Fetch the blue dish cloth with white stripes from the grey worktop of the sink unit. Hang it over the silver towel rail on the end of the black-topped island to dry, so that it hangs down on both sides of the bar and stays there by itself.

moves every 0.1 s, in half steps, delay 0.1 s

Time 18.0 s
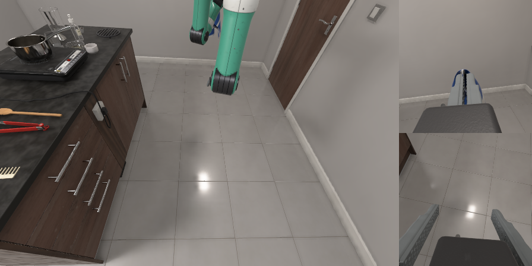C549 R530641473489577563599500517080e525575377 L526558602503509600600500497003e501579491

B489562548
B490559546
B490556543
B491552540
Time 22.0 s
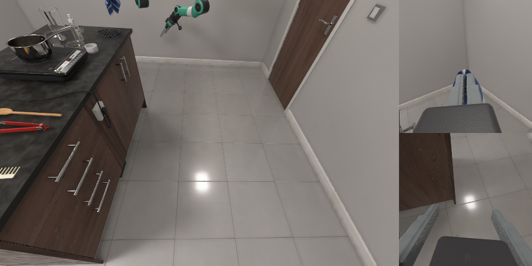C549 R423641659438577519529500596080e507575611 L307558714412509548548500588003e394579642

B525538534
B522533529
B518528525
B515522521
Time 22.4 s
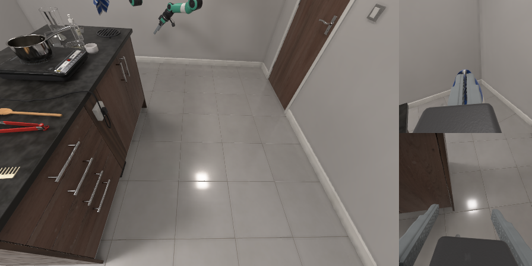C549 R407641671437577512519500598080e495575632 L285558715408508538538500592003e380579651

B512517516
B509512511
B505507506
hold
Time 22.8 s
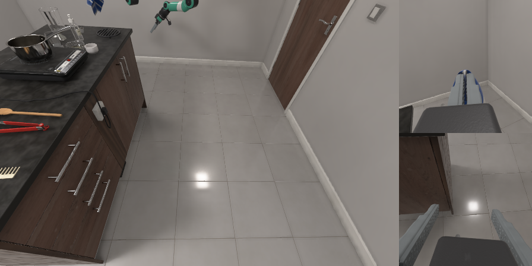C549 R399641677436577509514500599080e489575642 L275558714406509533533500594003e373579655

hold
hold
hold
hold
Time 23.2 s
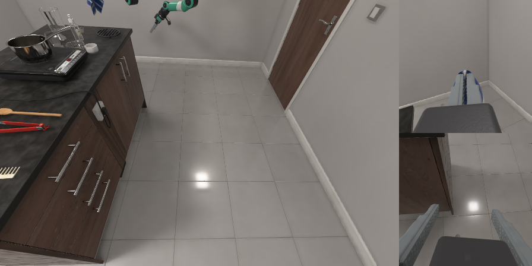C549 R399641677436577509514500599080e488575643 L274558713406509533533500594003e372579656

hold
L502522476500492496500
L503544450498484489500
L506570420495474484500
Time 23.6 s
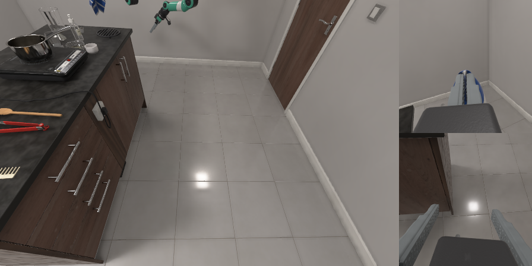C549 R398641677436577509514500599080e488575643 L274559713406509532532500595003e373579655

L506580404496470481500
L507584398496468481500
L507582398497470479500
L507572398497474476500
